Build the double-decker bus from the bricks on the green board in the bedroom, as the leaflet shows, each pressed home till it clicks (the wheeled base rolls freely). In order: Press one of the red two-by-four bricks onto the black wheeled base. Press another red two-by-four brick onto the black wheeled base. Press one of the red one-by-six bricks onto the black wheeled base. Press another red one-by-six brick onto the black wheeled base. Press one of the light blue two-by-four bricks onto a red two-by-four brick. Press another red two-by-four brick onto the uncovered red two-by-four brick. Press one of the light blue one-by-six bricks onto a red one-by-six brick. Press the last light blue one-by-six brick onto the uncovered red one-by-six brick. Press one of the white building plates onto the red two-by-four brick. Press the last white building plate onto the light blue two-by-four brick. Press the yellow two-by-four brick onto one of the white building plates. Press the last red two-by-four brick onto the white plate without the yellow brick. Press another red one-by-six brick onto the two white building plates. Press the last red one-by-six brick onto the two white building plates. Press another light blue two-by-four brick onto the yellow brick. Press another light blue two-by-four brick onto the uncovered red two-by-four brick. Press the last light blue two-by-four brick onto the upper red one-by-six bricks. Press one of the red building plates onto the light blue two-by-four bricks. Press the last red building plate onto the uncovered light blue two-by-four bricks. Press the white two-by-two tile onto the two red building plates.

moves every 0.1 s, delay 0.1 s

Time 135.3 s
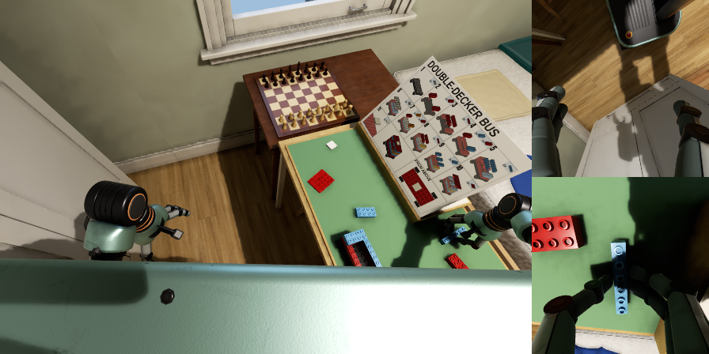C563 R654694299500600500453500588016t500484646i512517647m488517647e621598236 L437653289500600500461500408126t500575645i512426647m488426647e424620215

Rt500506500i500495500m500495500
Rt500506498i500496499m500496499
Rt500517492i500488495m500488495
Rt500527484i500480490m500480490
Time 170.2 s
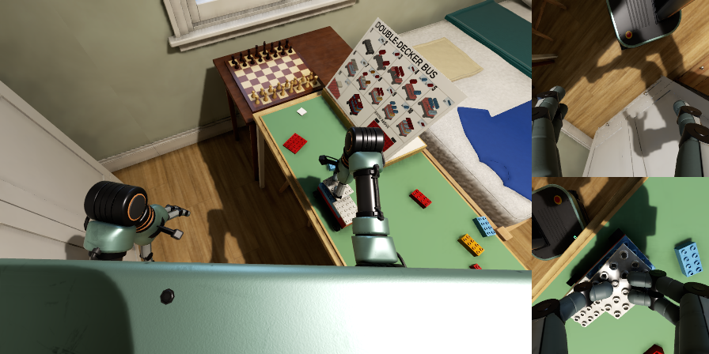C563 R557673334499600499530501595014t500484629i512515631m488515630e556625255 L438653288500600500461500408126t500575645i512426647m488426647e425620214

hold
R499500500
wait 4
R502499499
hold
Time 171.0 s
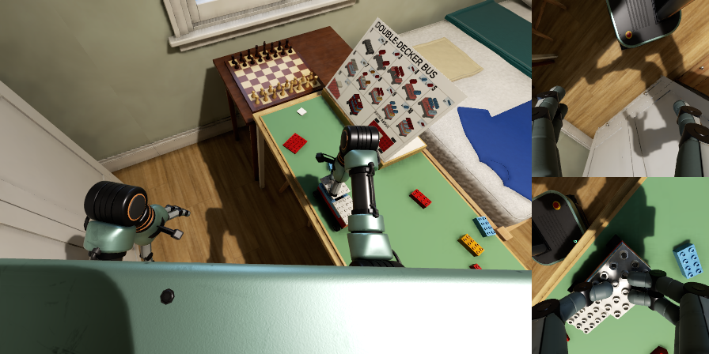C563 R555674335499600499533501594014t500484629i512515631m488515630e554624257 L438653288500600500461500408126t500575645i512426647m488426647e424620214

hold
hold
R501505498501501500500
R501509497502501500500
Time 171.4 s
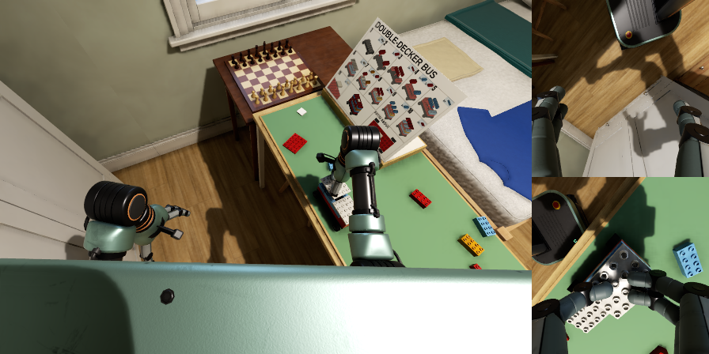C563 R556674335499600499533501594014t500484629i512515631m488515630e555624257 L438653288500600500461500408126t500575645i512426647m488426647e424620214

R501509497502500500500
R500505498
R500502499
hold
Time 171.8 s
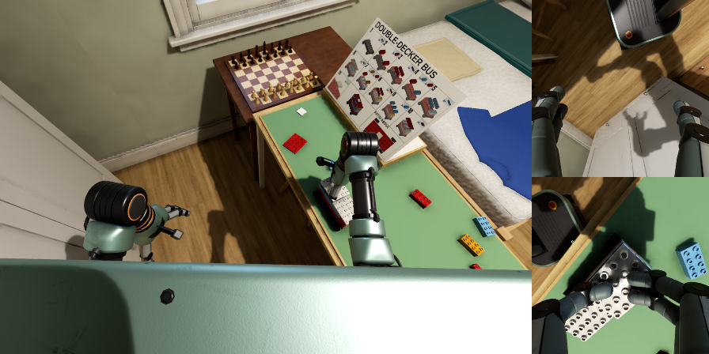C563 R556677334499600501534499594014t500484629i512515631m488515630e555625255 L438653288500600500461500408126t500575645i512426647m488426647e424620214

hold
hold
R500501499
R500502499
hold
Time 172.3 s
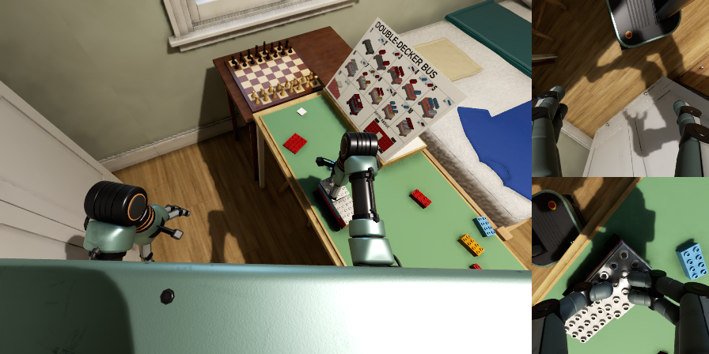C563 R556678335499600501534499594014t500484629i512515631m488515630e555625255 L438653288500600500461500408126t500575645i512426647m488426647e424620214

R501500499
R501500499
hold
R500501499
R500501499
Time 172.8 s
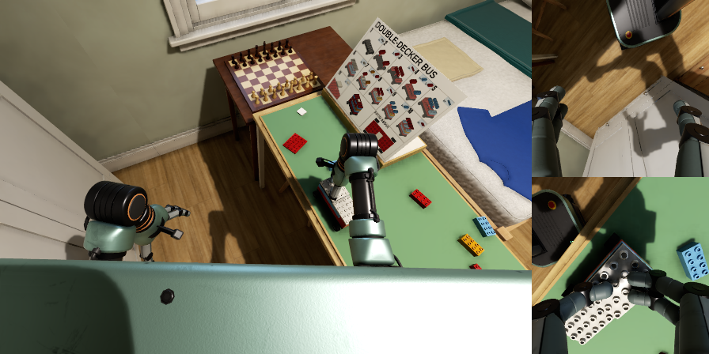C563 R556678335499600501534499594014t500484629i512515631m488515630e555625255 L438653288500600500461500408126t500575645i512426647m488426647e424620214

R500502498
R500502499
hold
hold
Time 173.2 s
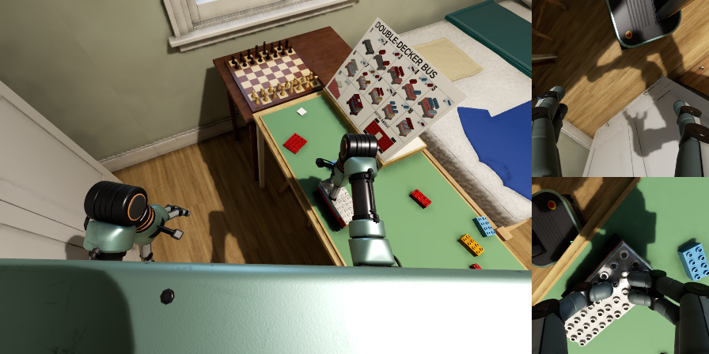C563 R556679335499600501534499594015t500484629i512515631m488515630e555625255 L438653289500600500461500408126t500575645i512426647m488426647e425620215

hold
hold
hold
hold
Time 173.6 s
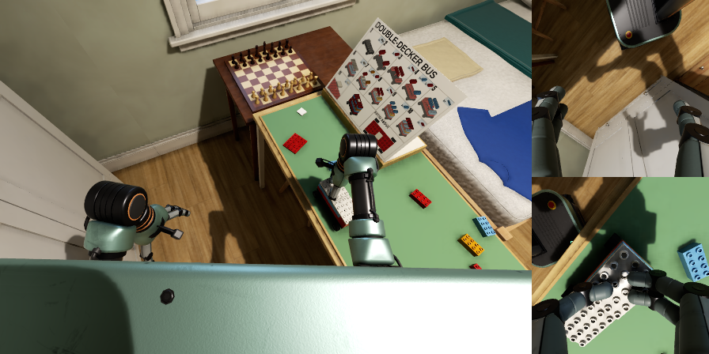C563 R556679335499600501534499594015t500483629i512515631m488515630e555625255 L438653289500600500461500408126t500575645i512426647m488426647e425620215

R501505499
R501508498
R501511498
R501514498
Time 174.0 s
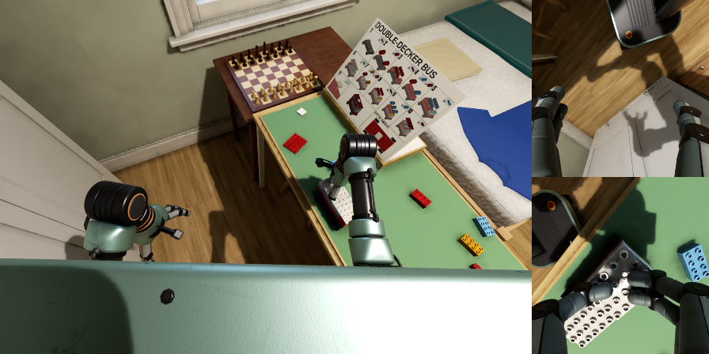C563 R556679335499600502534499594015t500483628i512515630m488515630e555625255 L438653289500600500461500408126t500575645i512426647m488426647e425620215

R501517498t500505499i500496499m500496499
R502519497
R502521496
R502522496
